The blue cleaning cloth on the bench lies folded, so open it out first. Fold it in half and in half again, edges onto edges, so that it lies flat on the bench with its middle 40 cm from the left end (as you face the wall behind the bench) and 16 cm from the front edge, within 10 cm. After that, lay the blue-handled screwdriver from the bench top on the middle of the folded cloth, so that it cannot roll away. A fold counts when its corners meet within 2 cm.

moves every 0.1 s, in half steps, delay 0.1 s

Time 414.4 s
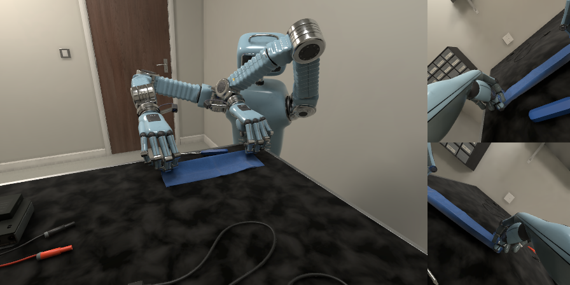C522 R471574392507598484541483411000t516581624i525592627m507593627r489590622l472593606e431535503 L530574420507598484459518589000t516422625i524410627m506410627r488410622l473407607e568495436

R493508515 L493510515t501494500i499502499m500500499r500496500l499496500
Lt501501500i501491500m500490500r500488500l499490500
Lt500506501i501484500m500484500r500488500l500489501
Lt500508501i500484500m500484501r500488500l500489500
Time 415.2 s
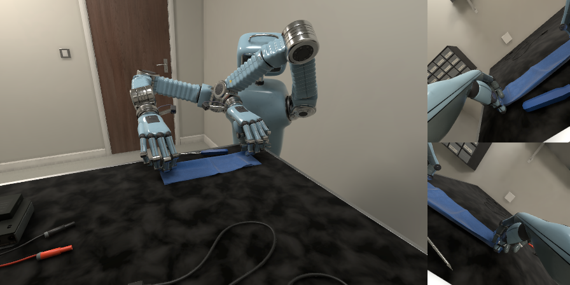C522 R470575395507599485541483411000t516581624i525592627m507593627r489590622l472593606e430535507 L529575422507598484459517589020t516429628i525393627m506392627r488393622l472390606e564496438

L500464500t500501498
L500454500t500500499
L502460501
L502474501
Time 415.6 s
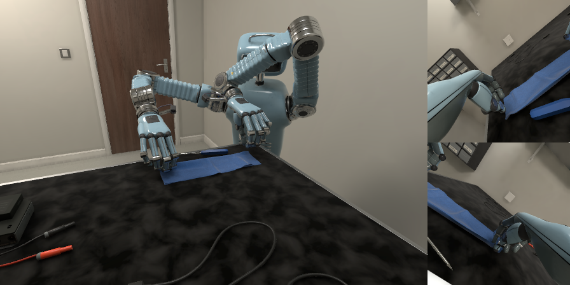C522 R470575395507599485541483411000t516581624i525592627m507593627r489590622l472593606e430535507 L529567422507598484459517589020t516429626i525393627m506392627r488392622l472389606e568493439

L500486500
hold
hold
hold
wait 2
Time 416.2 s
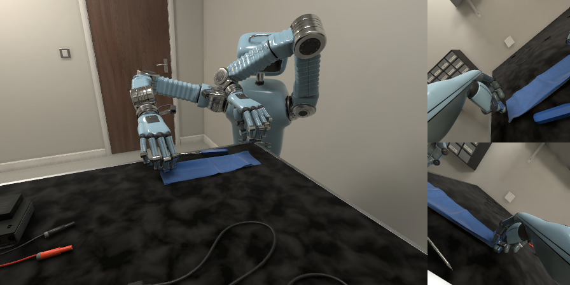C522 R470575395507599485541483411000t516581624i525592627m507593627r489590622l472593606e430535507 L529565422507598484459517589020t516429626i525393627m506392627r488392622l472389606e570492440

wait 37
R496488494496500498500 L505496485502506501500
R490472489495500497500 L511492466504512500500
R481452478491502496500 L519486440506522501500
R474434470486504496500 L523480420508530502500e607510468
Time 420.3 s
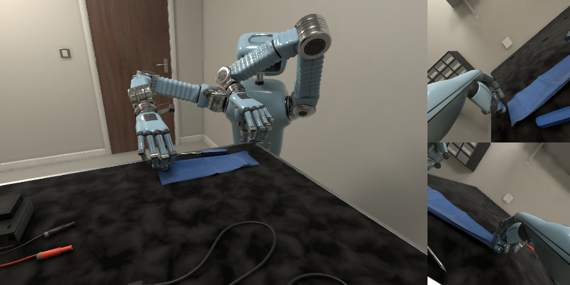C522 R468571393509598482541480411000t516581624i525592627m507593627r489590622l472593606e430535506 L530564417507599486465515592020t516429626i525393627m506392627r488392622l472389606e579492435

R469426466485506495500 L526476411508532502500e622516470
R468422465483506494500 L527474409508534502500e623528473
R465420466483504494500 L527476407508534502500e620538478
R467422467485504493500 L526478406507534503500e611540489
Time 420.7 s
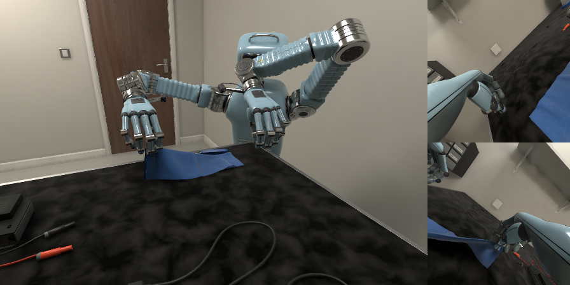C522 R462557386511595471537469412000t516581624i525592627m507593627r489590622l472593606e431535504 L535559401504600492485509599020t516429626i525393627m506392627r488392622l472389606e599496430

R468422465484506492500 L525476408509536504500
R468420465483506494500 L524476414508534502500
R466422464483506494500e511490472 L520480432504526502500
R466422464483506494500 L513486453501516503500
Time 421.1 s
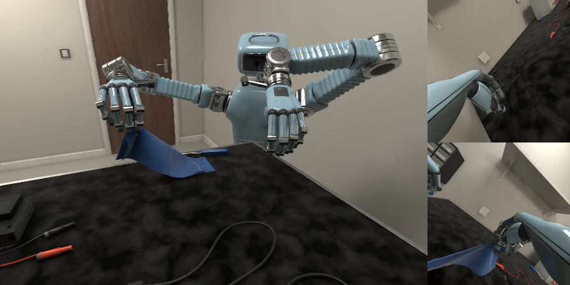C522 R455539378515591460532458415000t516581624i525592627m507593627r489590622l472593606e432534498 L540555381501600499511501599020t516429626i525393627m506392627r488392622l472389606e620505429

R467420467483506494500 L506492477
R467422467483506494500 L501496494499502502500
R467426467483506494500
R470430469485506495500
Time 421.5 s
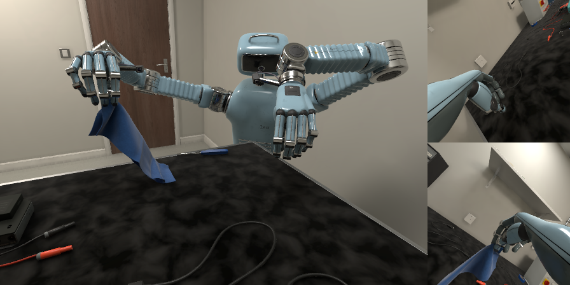C522 R447522370517584449527446420000t516581624i525592627m507593627r489590622l472593606e435532490 L542553375500600500519500598020t516429626i525393627m506392627r488392622l472389606e624508429

R478446477488504497500
R485464484492502498500
hold
R498494499498502499500
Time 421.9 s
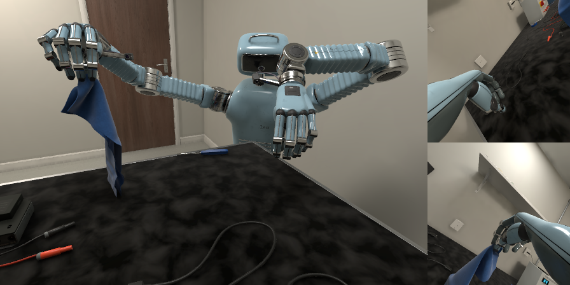C522 R442510364518579442524439424000t516581624i525592627m507593627r489590622l472593606e439531481 L542553375500600500519500598020t516429626i525393627m506392627r488392622l472389606e624508429

hold
hold
hold
hold
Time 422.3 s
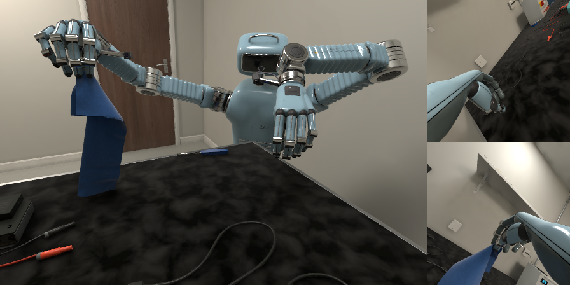C522 R442509363518579441523438425000t516581624i525592627m507593627r489590622l472593606e439531481 L542553375500600500519500598020t516429626i525393627m506392627r488392622l472389606e624508429

hold
hold
hold
hold
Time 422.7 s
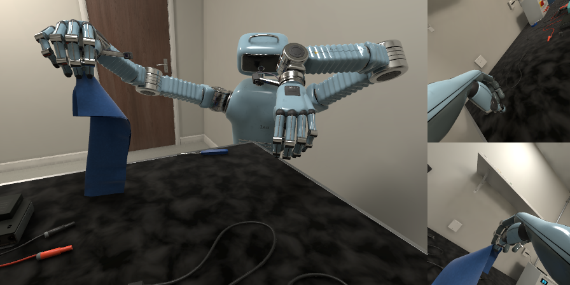C522 R442510363518579441523438425000t516581624i525592627m507593627r489590622l472593606e439531481 L542553375500600500519500598020t516429626i525393627m506392627r488392622l472389606e624508429

hold
hold
hold
hold
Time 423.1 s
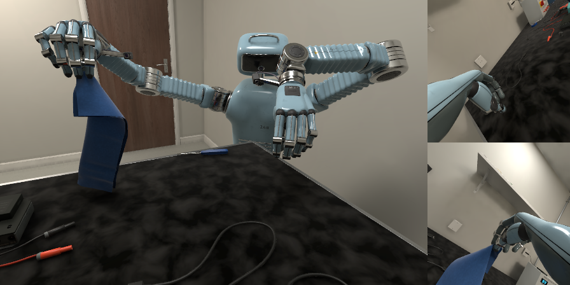C522 R442510363518579441523438425000t516581624i525592627m507593627r489590622l472593606e439531481 L542553375500600500519500598020t516429626i525393627m506392627r488392622l472389606e624508429

hold
hold
hold
hold
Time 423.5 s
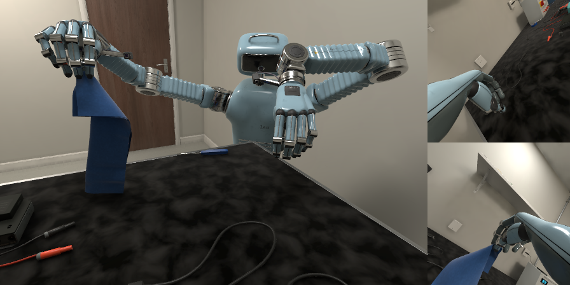C522 R442510363518579441523438425000t516581624i525592627m507593627r489590622l472593606e439531481 L542553375500600500519500598020t516429626i525393627m506392627r488392622l472389606e624508429

hold
hold
hold
hold
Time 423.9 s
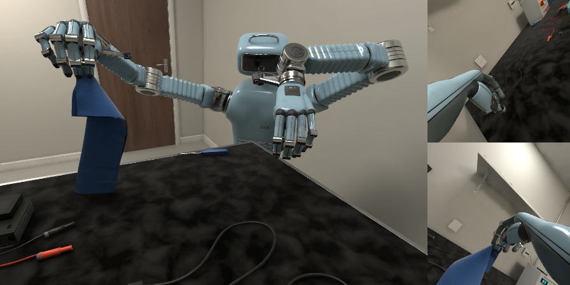C522 R442510363518579441523438425000t516581624i525592627m507593627r489590622l472593606e439531481 L542553375500600500519500598020t516429626i525393627m506392627r488392622l472389606e624508429

hold
hold
hold
hold
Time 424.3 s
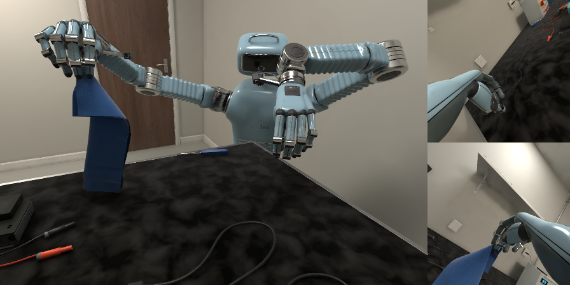C522 R442510363518579441523438425000t516581624i525592627m507593627r489590622l472593606e439531481 L542553375500600500519500598020t516429626i525393627m506392627r488392622l472389606e624508429

hold
hold
hold
hold
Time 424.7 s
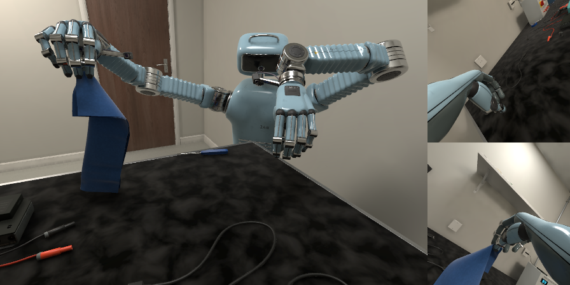C522 R442510363518579441523438425000t516581624i525592627m507593627r489590622l472593606e439531481 L542553375500600500519500598020t516429626i525393627m506392627r488392622l472389606e624508429

hold
hold
hold
hold
